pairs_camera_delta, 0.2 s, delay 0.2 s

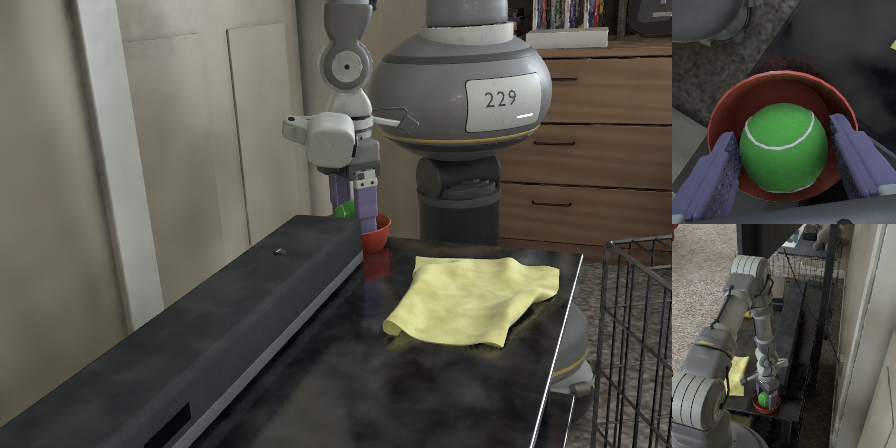R 26 -5 987, 7 95 32, 41 27 -87, 70. Camera 351, -6 -95 -32

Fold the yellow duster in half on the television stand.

position x=+0 y=-44 z=-25 rotation rx=-0.2 ry=+1.4 rz=+0.7
